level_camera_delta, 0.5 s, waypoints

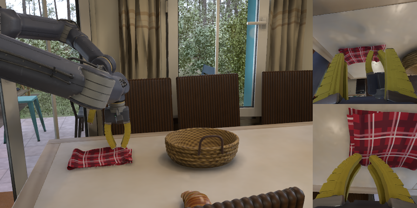R -156 426 1132, 0 100 0, -99 0 -12, 17. L -212 353 1204, 5 93 -36, 99 1 15, 100. Camera 1225, 0 22 97, 100 2 0

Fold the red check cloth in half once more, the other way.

R497519507500500500499 L500500500500500500499
